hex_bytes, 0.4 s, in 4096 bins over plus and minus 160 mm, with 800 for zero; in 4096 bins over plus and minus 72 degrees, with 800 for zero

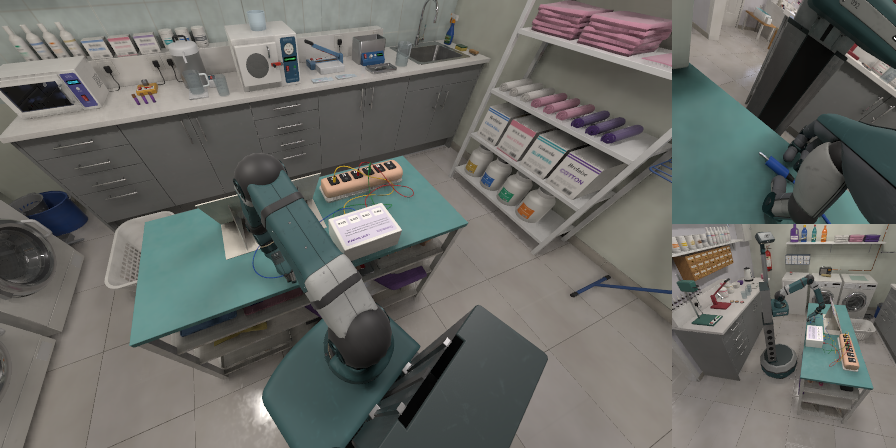R -165 816 430, 14 99 7, 44 0 -90, 12, tips 17 28 106, 17 67 108, 7 43 74. Base. Head -44 50. Camera 815, 0 77 64, 100 0 0

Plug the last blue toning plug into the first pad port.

7EF7FF829800800800ED08018428008067C47FE800800800800800800800800
